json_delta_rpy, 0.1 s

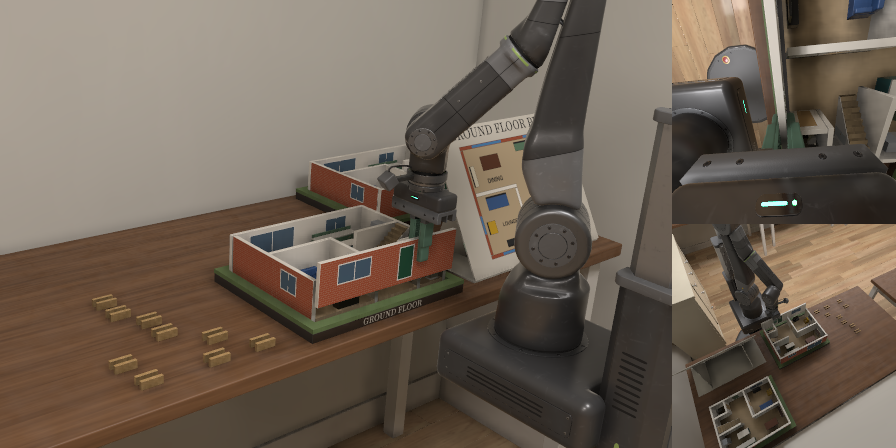R 275 76 898, 0 1 -100, 100 -1 0, 8. Base. Camera -667 1121 1460, 70 -63 -35, -65 -76 6

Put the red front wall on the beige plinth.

{"arm": {"position": {"x": -0.2, "y": -0.5, "z": -2.4}, "grip": 0.00}}
